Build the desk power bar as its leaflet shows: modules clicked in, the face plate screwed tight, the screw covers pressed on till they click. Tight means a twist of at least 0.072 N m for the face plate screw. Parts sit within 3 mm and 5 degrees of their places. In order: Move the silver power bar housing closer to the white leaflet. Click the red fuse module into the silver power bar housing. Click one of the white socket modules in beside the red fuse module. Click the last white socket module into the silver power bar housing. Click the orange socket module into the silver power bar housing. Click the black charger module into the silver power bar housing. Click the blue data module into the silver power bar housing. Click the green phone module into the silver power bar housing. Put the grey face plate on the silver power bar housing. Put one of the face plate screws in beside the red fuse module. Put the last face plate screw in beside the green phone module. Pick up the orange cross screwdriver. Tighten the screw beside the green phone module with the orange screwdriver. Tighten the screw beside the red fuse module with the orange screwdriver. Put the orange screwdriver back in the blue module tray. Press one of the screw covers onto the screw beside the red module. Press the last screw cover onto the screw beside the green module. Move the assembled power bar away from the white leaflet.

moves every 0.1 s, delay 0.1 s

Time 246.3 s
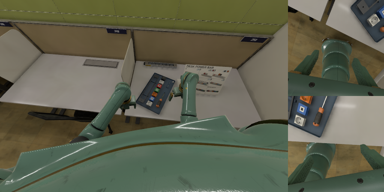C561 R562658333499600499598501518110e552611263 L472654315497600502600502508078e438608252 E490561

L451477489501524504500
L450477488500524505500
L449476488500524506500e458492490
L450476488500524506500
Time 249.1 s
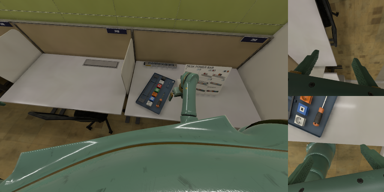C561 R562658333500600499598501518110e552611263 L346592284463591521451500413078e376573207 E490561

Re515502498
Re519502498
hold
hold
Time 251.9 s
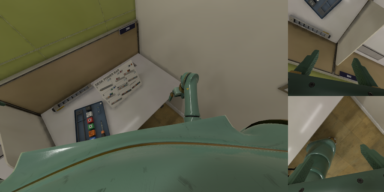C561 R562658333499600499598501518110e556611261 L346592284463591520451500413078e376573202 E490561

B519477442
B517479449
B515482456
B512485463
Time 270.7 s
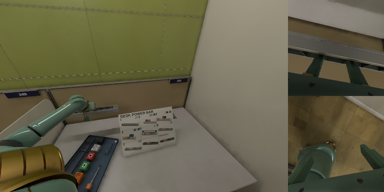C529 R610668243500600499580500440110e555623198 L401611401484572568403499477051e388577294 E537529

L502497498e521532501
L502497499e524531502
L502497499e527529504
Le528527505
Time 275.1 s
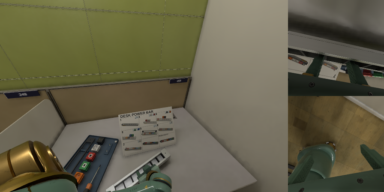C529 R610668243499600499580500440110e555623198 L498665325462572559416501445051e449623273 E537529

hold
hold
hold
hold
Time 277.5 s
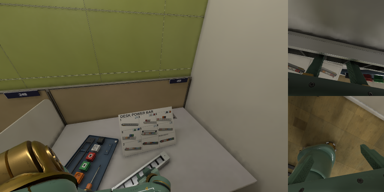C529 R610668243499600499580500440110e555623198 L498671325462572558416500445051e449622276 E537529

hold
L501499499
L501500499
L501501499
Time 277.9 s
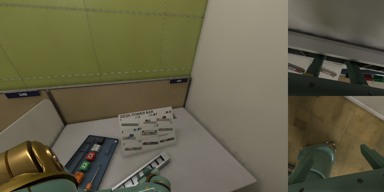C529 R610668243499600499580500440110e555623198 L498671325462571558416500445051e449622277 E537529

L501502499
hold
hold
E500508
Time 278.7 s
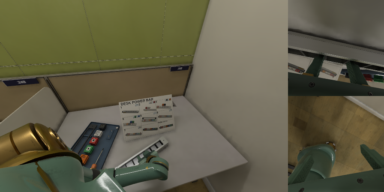C538 R610665245499600499580500440110e555619200 L498668327462572558416500445051e449619278 E537538

E500573
hold
hold
hold
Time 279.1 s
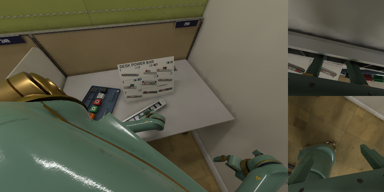C555 R610659248499600499580500440110e555614204 L498662330462572558416500445051e449613282 E537555

hold
hold
hold
hold
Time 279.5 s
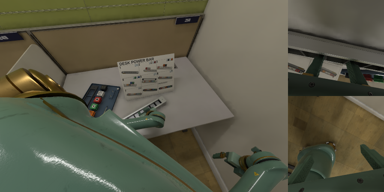C556 R610659249500600499580500440110e555614204 L498662331462572558416500445051e449613282 E537556

L501498499
hold
hold
L500498500
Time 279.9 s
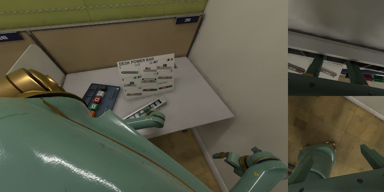C556 R610659248499600499580500440110e555614204 L498662330462572558416500445051e449613281 E537556

L500497499
hold
hold
hold
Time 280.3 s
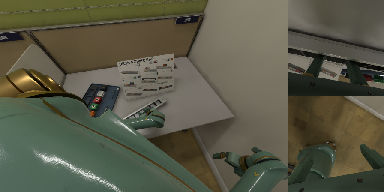C556 R610659248499600499580500440110e555614204 L498662330462572558416500445051e449613281 E537556

hold
L500500500500500500521
hold
hold
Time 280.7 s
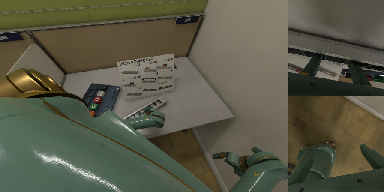C556 R610659249499600499580500440110e555614204 L498662331462572558416500445071e449613282 E537556

hold
L502497496
L506489489
L506481485500498498494
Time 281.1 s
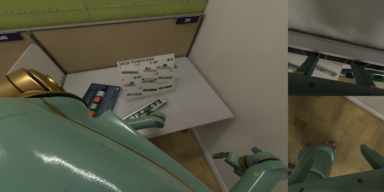C556 R610659248499600499580500440110e555614204 L499661329462572558416500445072e449613281 E537556

L500476485501493494500
L489480492502488489500
L474489503502482484500
L464497510503478481500
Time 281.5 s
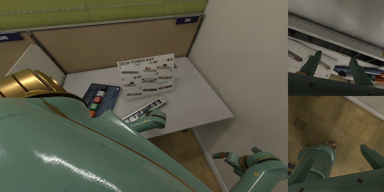C556 R610659249499600499580500440110e555614204 L497652325464576554425511435066e448614273 E537556

L460499513503477481500
L461499513502476482500e469494494
L461499512501476482500
L461499512500475483500
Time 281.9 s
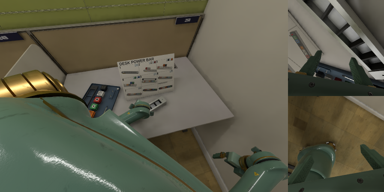C556 R610659249499600499580500440110e555614204 L480652330470584545458531415066e435612269 E537556

L461499512500475484500
L462499512500474485500
L462499512500474485500
L461499512499474486500
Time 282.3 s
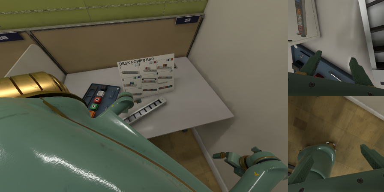C556 R610659249499600499580500440110e555614204 L463652335477591535502536407066e426609264 E537556

L461499512498473487500
L462499512498472488500
L462498512497473489500
L462498512497472489500e505503508
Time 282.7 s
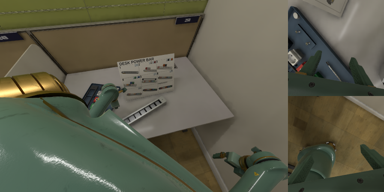C556 R610659249499600499580500440110e555614204 L446651341484596524546529416066e426608261 E537556

L462498512496472490500
L461498512496472491500
L460498513495472492500
L460498513494472493500
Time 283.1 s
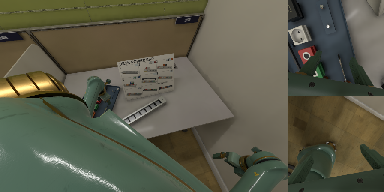C556 R610659249499600499580500440110e555614204 L429650346492599513580514442066e428610266 E537556

L462498512494472494500
L468498510495474495500
L474498508495479496500
L483498506496486498500
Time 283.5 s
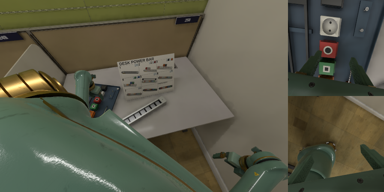C556 R610659248499600499580500440110e555614204 L414650351499600502597501477066e429610278 E537556

L492499503
L498499500500498500500
hold
hold
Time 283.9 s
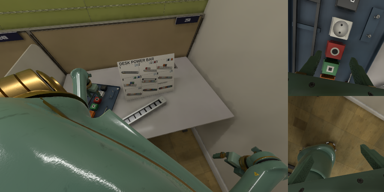C556 R610659249499600499580500440110e555614204 L411649352501600499599499487066e429609283 E537556

L498509501501501501500
L497516502501501502500
L498516501
L499514500500501500500
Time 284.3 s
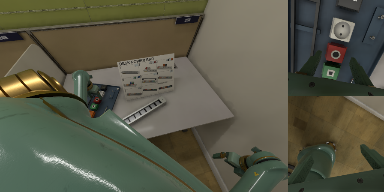C556 R610659248499600499580500440110e555614204 L410654352499600500599501486066e428609282 E537556

L499513500
L500511500
L500506500
hold
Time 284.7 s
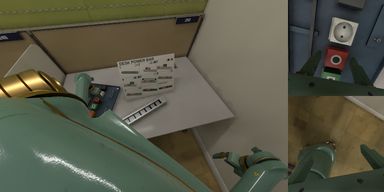C556 R610659248499600499580500440110e555614204 L410659352500600500599500485066e427608282 E537556

hold
L500499499501500500460
L500500499500500500460
L500500500500500500460
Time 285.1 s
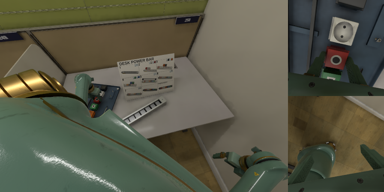C556 R610659248499600499580500440110e555614204 L410659352500600501599500485043e427608281 E537556

L500500500500500500490
L500500500500500500490
L500500500500500500490
hold
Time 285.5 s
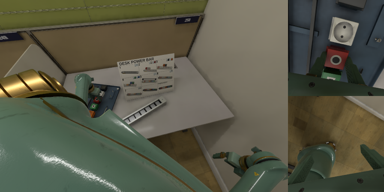C556 R610659248499600499580500440110e555614204 L410659352500600500599500485043e427608281 E537556

hold
hold
hold
hold
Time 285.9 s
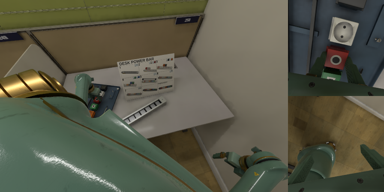C556 R610659249499600499580500440110e555614204 L410659352500600501599500485043e427608281 E537556

hold
hold
hold
L500486500
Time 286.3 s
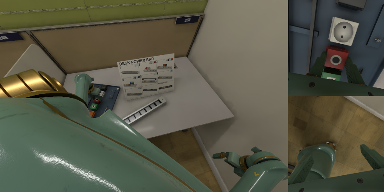C556 R610659249499600499580500440110e555614204 L410659352500600501599500485043e427608281 E537556

L502472499
L510466493500504500500
L521467486499508500500
L532479478499513500500e523508485
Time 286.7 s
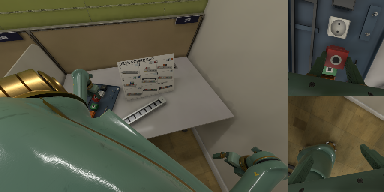C556 R610659248500600499580500440110e555614204 L413648350500600501598501481043e429609281 E537556

L541494471499517500500
L545502468499518500500
L546503467499518499500
L546502467499519499500
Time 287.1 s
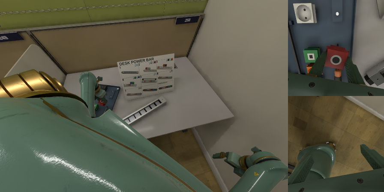C556 R610659249499600499580500440110e555614204 L430645338499600501591502458043e437612270 E537556

L546502467499519499500
L546503467499519499500
L546503467499518499500
L546502467499518499500e494494475
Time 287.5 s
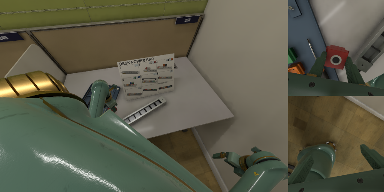C556 R610659249499600499580500440110e555614204 L450646324499600500576501435043e442612256 E537556

L545502468499517499500e489494480
L538502473499515499500
L529501479500512499500
L516500488500507499500
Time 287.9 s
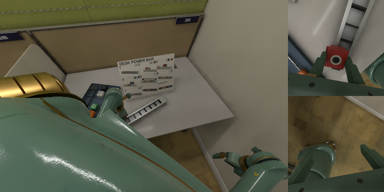C556 R610659249499600499580500440110e555614204 L467647312499600500558500419043e440610248 E537556

L505500496
hold
hold
L500508499
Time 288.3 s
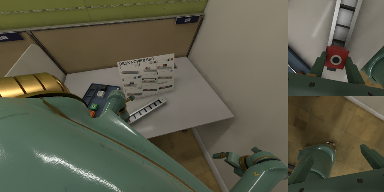C556 R610659248499600499580500440110e555614204 L470647310500600500555500416043e440609246 E537556

L501515498
L501516499
L500513499
L500512499
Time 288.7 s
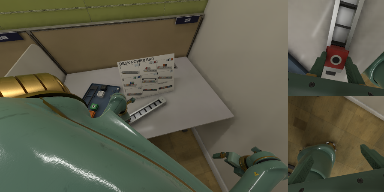C556 R610659248499600499580500440110e555614204 L471653310500600500555500416043e436608247 E537556

L500512500
L500513500
L499512500
L499508500
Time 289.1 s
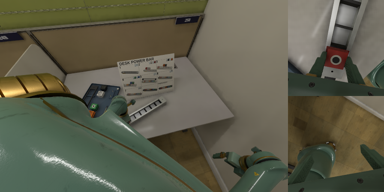C556 R610659249499600499580500440110e555614204 L470659310500600500555500416043e433608248 E537556

hold
hold
L500500501500500500500
hold
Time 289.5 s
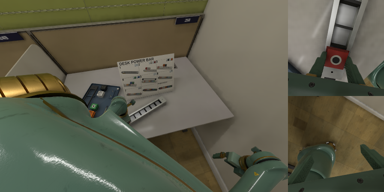C556 R610659249499600500580500440110e555614204 L470659310500600501555501416043e432608248 E537556

hold
hold
L500500500
hold
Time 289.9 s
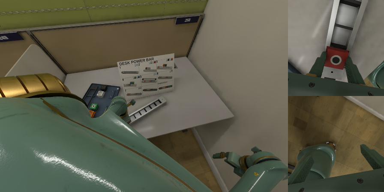C556 R610659249499600500580500440110e555614204 L470659310500600501555501416043e432608248 E537556

hold
hold
L500500500500500500515
hold
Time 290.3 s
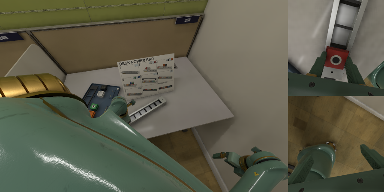C556 R610659249499600499580500440110e555614204 L470659310500600501555501416046e432608248 E537556

hold
L500493500499500500500
L500482500499500500508
L492475498500498500500
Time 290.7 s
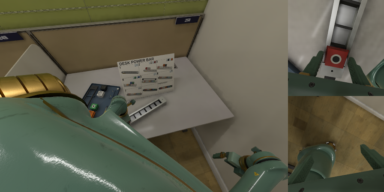C556 R610659249499600499580500440110e555614204 L471657310500600500555500416066e433608247 E537556

L480471495500493501500
L466478492499488501500
L455491490499484500500
L448500488500482500500
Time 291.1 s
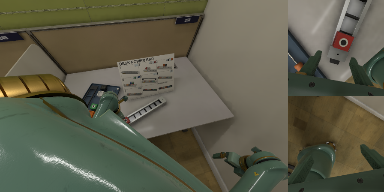C556 R610659249499600499580500440110e555614204 L460647307500600500565500424066e435607242 E537556

L447502488500482501500
L447501488500482501500
L447501488500482501500e487481479
L447501488500482501500e490483482
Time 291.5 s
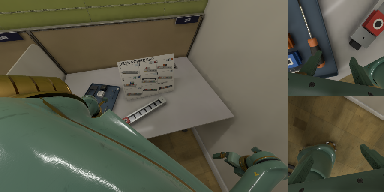C556 R610659249499600499580500440110e555614204 L437647302500600499583499445066e426598232 E537556

L448501488500482501500e490485485
L448501488500482501500e490486488
L448501488500483501500e491487491
L454501489500485501500e493490494
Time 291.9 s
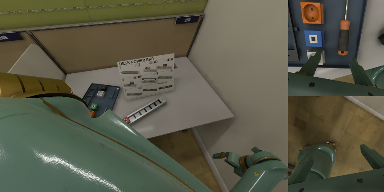C556 R610659249499600499580500440110e555614204 L415648297500600499595500469066e421591225 E537556

L463500491500487501500e494493497
L477500495500492501500
L491500498
L498500500500499500500
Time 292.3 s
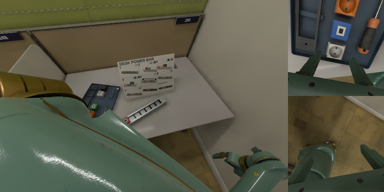C556 R610659249499600499580500440110e555614204 L401648294500600499599500484066e418588224 E537556

hold
L500500500
L501506499
L501516498501500500500
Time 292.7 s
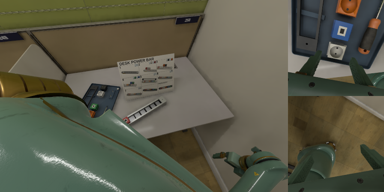C556 R610659249499600499580500440110e555614204 L401649294500600499599500485066e418588224 E537556

L501520498
L501518498
L501516499
L500514499
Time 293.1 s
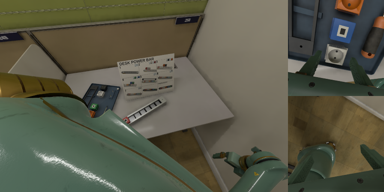C556 R610659249499600499580500440110e555614204 L401657293500600500599500485066e422590224 E537556

L500509500e507506502
Le505504501
hold
L500500499500500501460
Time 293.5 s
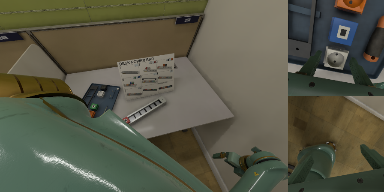C556 R610659249499600499580500440110e555614204 L401660293500600500599500485066e424592225 E537556

L500500499500500500460
L500500500500500500460
L499500500500500500460
L500500500500500500490
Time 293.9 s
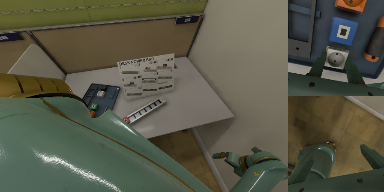C556 R610659249499600499580500440110e555614204 L401660293500600500599500485043e424592225 E537556

L500500500500500500490
L500500500500500500490
hold
hold
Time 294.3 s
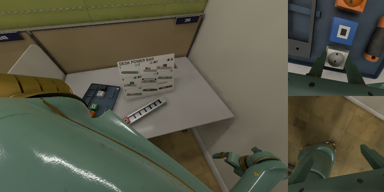C556 R610659249499600499580500440110e555614204 L401660293500600500599500485043e424592225 E537556

hold
hold
L500486500
L501472501
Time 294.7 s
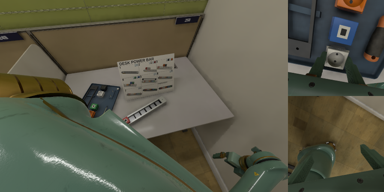C556 R610659249499600499580500440110e555614204 L401660293500600500599500485043e424592225 E537556

L509464503500503500500
L520464506500506500500
L535478510500511499500e496500503
L547494514500515499500e505511509
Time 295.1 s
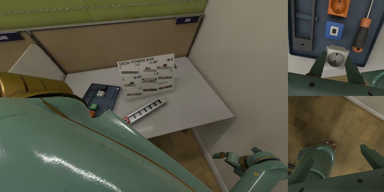C556 R610659249500600499580500440110e555614204 L407645295499600500598501479043e419588223 E537556

L552502516500516499500e508516514
L552502515500516500500e508517517
L552502515500516500500e510519520
L552502515500516499500e512521523
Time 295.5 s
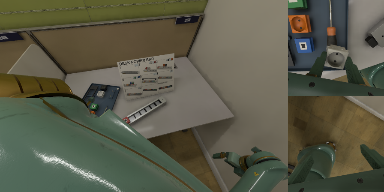C556 R610659249499600499580500440110e555614204 L429645301499600501590501456043e422593227 E537556

L552502515499516499500e514521525
L552502515500516499500e518521527
L552501515500516499500
L552501515500515499500
